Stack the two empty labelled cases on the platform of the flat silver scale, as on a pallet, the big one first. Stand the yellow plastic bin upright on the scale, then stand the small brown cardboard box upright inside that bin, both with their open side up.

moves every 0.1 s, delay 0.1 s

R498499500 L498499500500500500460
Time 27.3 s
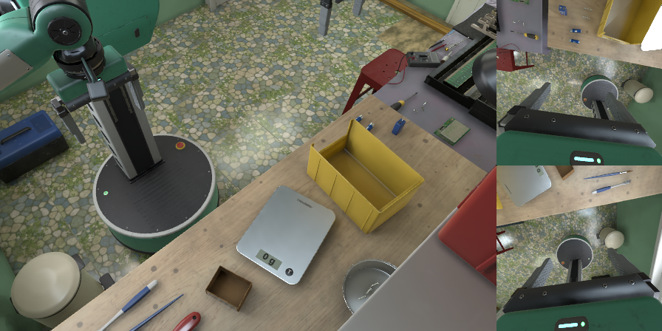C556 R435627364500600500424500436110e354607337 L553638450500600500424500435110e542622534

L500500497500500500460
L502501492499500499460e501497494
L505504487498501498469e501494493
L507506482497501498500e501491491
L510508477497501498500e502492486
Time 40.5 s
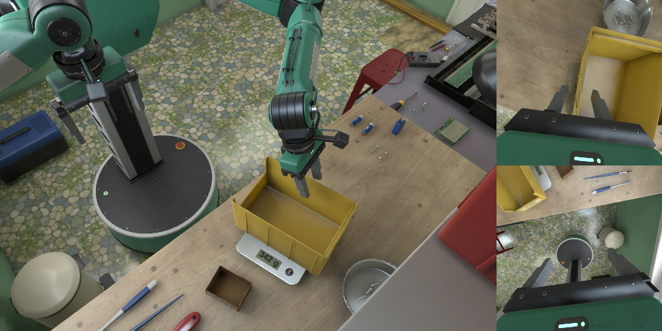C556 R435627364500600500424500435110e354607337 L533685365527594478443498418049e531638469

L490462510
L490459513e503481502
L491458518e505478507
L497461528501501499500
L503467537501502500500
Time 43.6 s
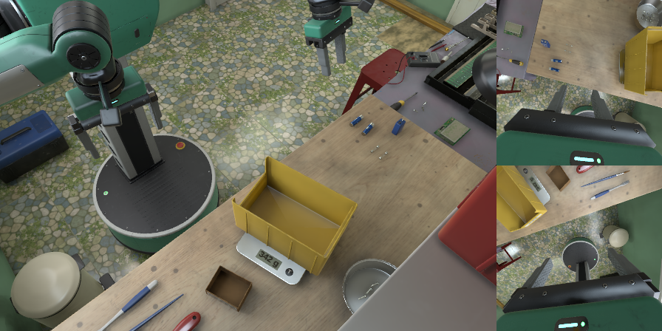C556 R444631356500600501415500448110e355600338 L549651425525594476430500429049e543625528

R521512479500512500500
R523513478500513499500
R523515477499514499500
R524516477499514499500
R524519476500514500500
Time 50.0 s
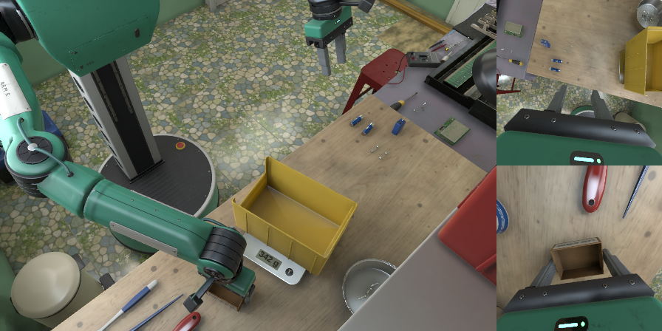C556 R485712314500600500412500548089e401639351 L549651425525594476430500429049e542625528

R498499500500500500497
hold
R498499501500500499497
hold
R498499501500500500497
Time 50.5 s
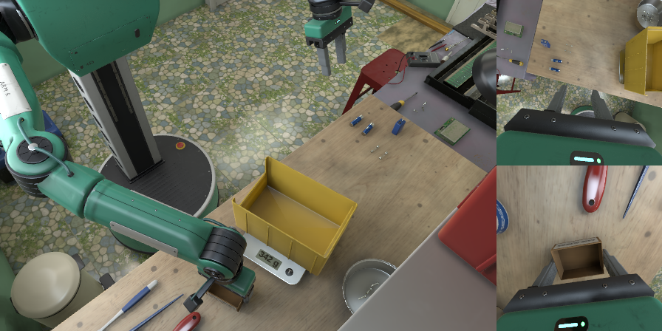C556 R485713314500600500412500548083e401639351 L549651425525594476430500429049e542625528

hold
R499499501500500500497
hold
R498499500
R498499500500500500497
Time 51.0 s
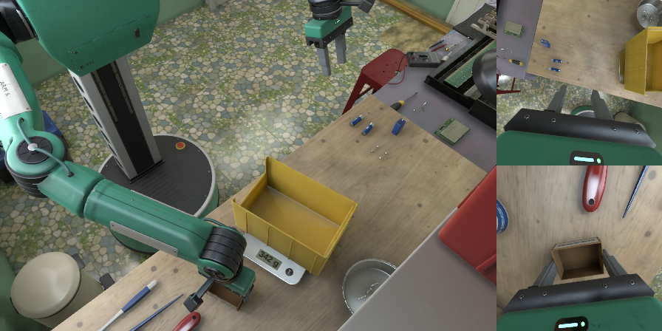C556 R485713314500600500412500548082e401639351 L549651425525594476430500429049e542625528

hold
R498496501
R498491501
R498484500
R498480500
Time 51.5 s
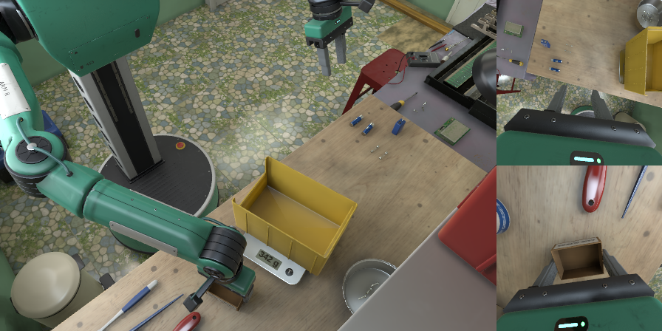C556 R485711314500600500412500548082e401638351 L549651425524594476430500429049e542625528

R498475500
R497472501
R497468502
R497466501
R499462502500501500500
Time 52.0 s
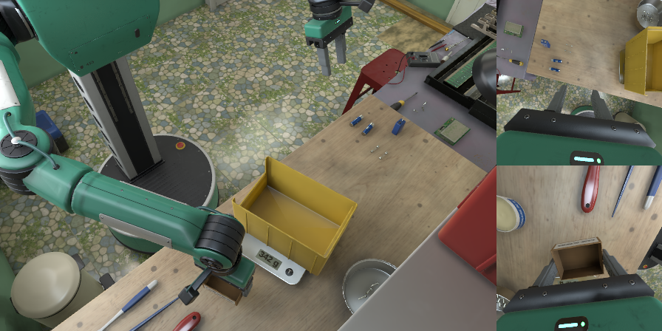C556 R485699314500600500412500548082e398632349 L549651425525594476430500429049e542625528

R501460502
R503458505500501500500
R504456508500502500500
R507456512
R510458515500502500500
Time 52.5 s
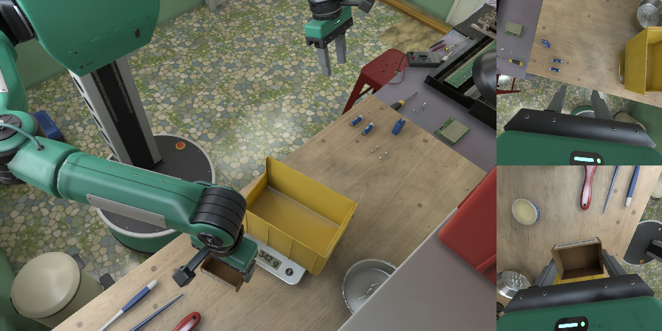C556 R486678316500600500413500550082e398621349 L549651425525594476430500429049e542625528

R514462519
R519468524500502500500
R523475529500502500500
R526480532500502500500
R525488534
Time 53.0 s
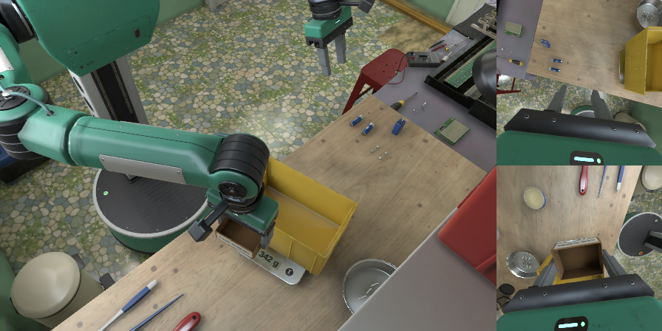C556 R496660326500600500415500553082e407612355 L549651425525594476430500429049e542625528

R524495534500502499500
R523502533500502499500
R523507531
R521513529500501500500
R519519525
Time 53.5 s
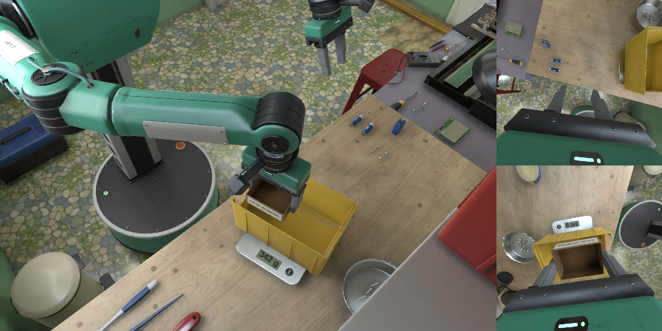C556 R510658343500600500417500555082e420611367 L549651425525594476430500429049e542625528

R514524519500501500500
R509525513
R504525508
R501523505
R499519502
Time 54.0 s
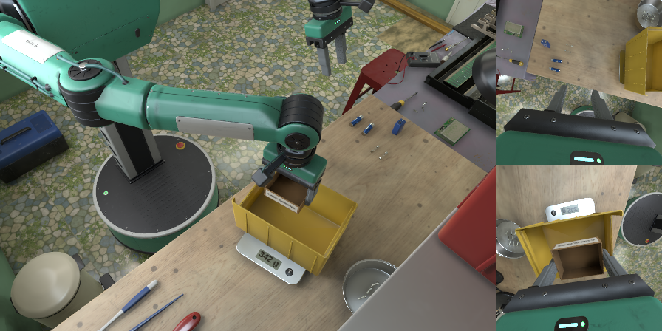C556 R518670352499600500417499556082e428618375 L549651425525594476430500429049e543625528

R498515501
R497509501
R497503501
hold
hold
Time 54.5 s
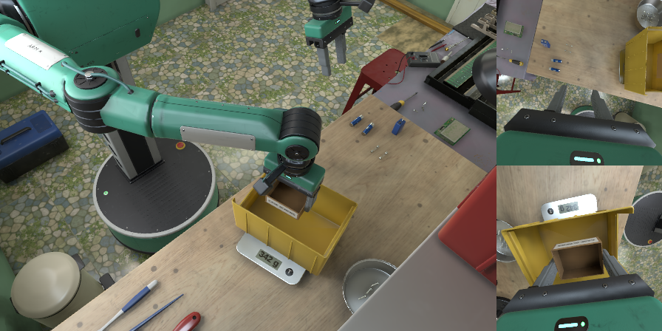C556 R519678352500600500417500556082e428622375 L549651425525594476430500429049e543625528

hold
hold
hold
R496499501
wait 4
R497504501
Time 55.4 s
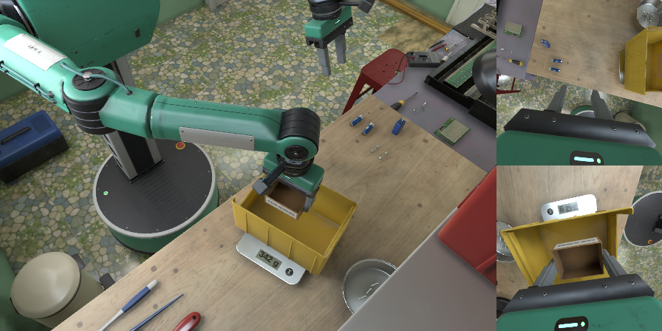C556 R519678352500600500417500556082e427622374 L549651425525594476430500429049e543625528

R497509501
R497515500
R497519500
R497523501
R497524502
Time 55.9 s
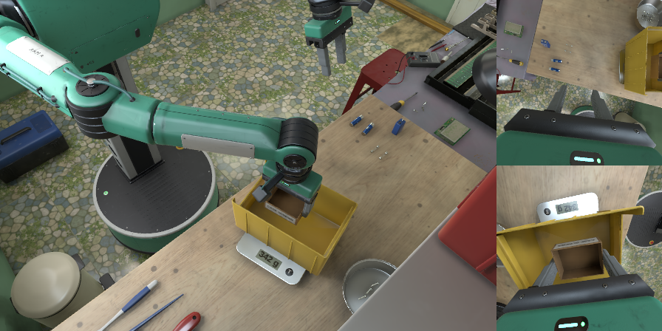C556 R518685352500600500417500556082e427625374 L549651425525594476430500429049e543625528

R497526502
R498525501
R497524500
R497520500
R497517501
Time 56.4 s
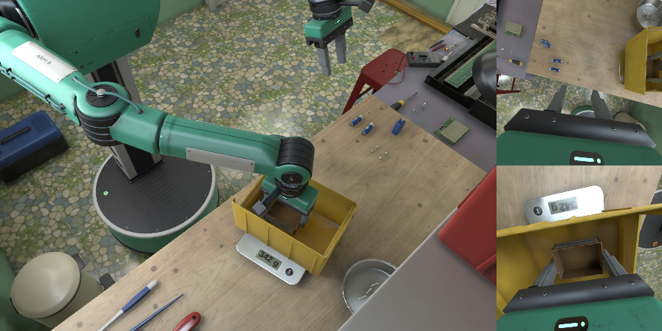C556 R518698352499600500417499556082e428632376 L549651425525594476430500429049e543625528

R498512501
hold
R497500501
hold
hold
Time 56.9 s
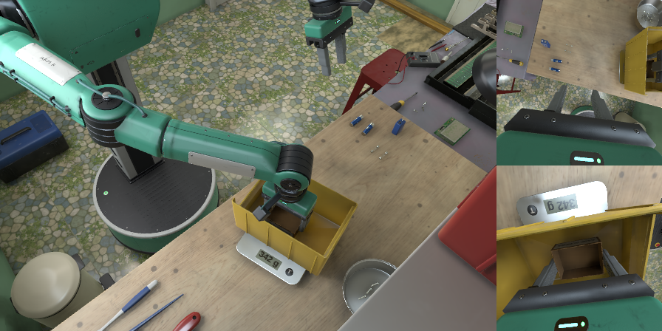C556 R519703353499600500417500556082e429636377 L549651425525594476430500429049e543625528

R497499501
R497501501
R497503501
R497504501
R497504501
R497503501
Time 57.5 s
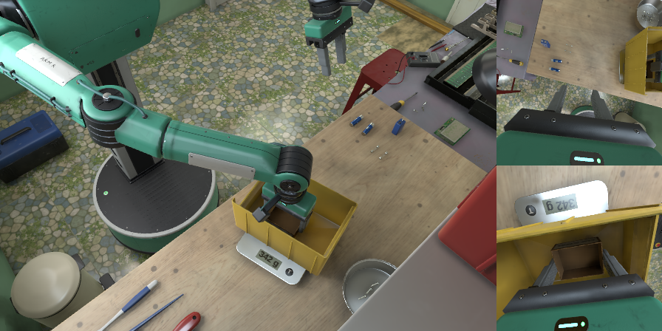C556 R518705353500600500417500556082e429636377 L549651425525594476430500429049e543625528

R497502500
R497502500
R497502501
R497501501
R497500501
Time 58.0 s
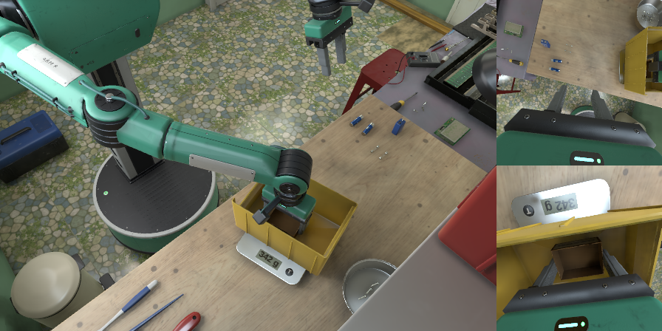C556 R518707352499600500417499556082e429638378 L549651425525594476430500429049e543625528

R497500501
R497500501
R496500501
R496501501
R497499501
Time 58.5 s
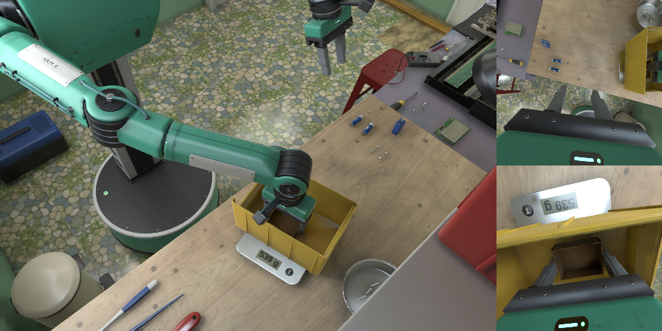C556 R518707352500600500417500556082e429638378 L549651425525594476430500429049e543625528

hold
hold
hold
hold
hold
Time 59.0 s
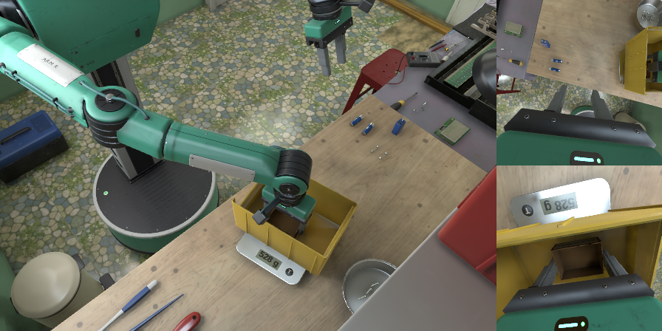C556 R518707352500600500417500556082e429638378 L549651425525594476430500429049e543625528

R497499501500500500528
hold
hold
hold
hold
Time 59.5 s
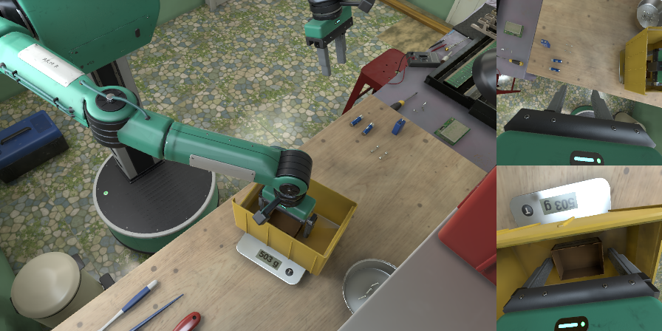C556 R518707352499600500417499556110e429638379 L549651425524594476430500429049e543625528

hold
R496493500
R496487500
R496481501
R497477502
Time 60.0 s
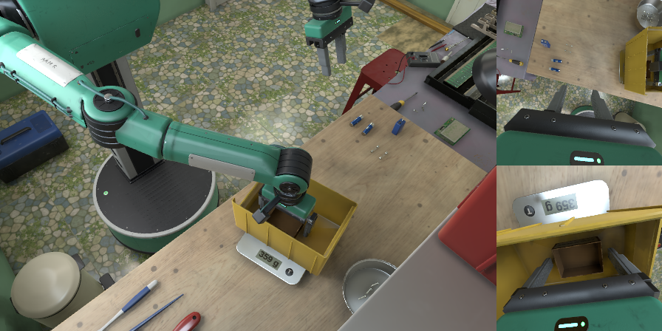C556 R518705352500600500417500556110e429637377 L549651425525594476430500429049e543625528

R497472501
R497470501
R497466501
R497463501
R497459501
